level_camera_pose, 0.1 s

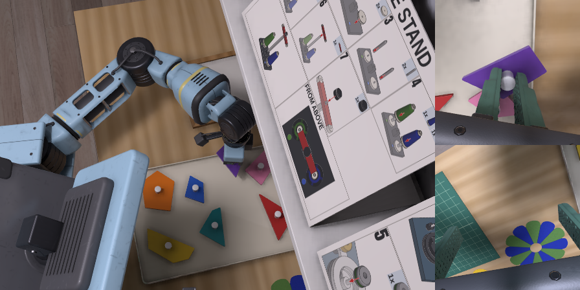R 7 1112 111, 0 100 0, -1 0 100, 110. L 111 1324 569, 0 100 0, 4 0 100, 15. Base. Camera 1399, 5 91 41, 100 -6 0
R502778278500600500499500600110 L528831392500600500504500600015 B500500500

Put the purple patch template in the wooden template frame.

L529831404500600500512500599000
